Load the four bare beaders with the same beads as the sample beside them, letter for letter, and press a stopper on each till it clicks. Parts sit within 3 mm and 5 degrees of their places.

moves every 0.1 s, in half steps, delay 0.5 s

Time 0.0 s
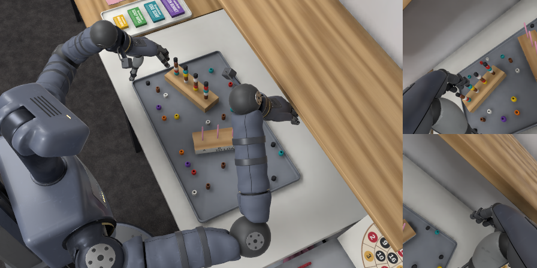C558 R540751417500600500587500550096t515488623i521606624m504606625r487607622l472604602e523745336 L453764472500600500413500451096t515512623i521394624m504394625r487393622l472396602e384773491

hold
R492500489e504494488
R479500470e507490468
R471502445e511484436
R471504420e512470406 Le494496499
R479508400e507478388
R489510393e500500392
R498510392e490512392
R505510392
R508510389
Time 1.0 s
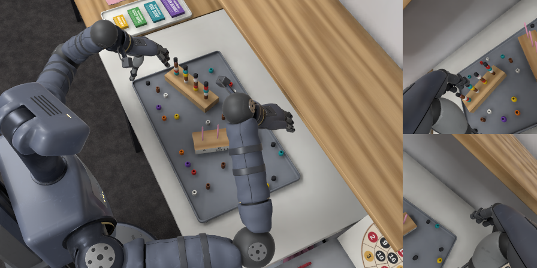C558 R535752409500600500587500550096t515488623i521606624m504606625r487607622l472604602e524743328 L453764472500600500413500451096t515512623i521394624m504394625r487393622l472396602e384772491

R513510389
R517512391
R518512393
R520510393
R522510395
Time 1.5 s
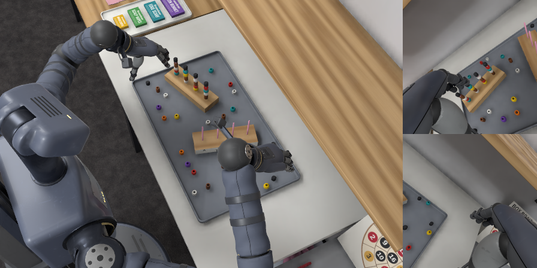C558 R534755377500600500587499549096t515488623i521606624m504606625r487607622l472604602e522743293 L453764472500600500413500451096t515512623i521394624m504394625r487393622l472396602e384772491

R523512394
R523512394
R525510402
R522508416
R514506444
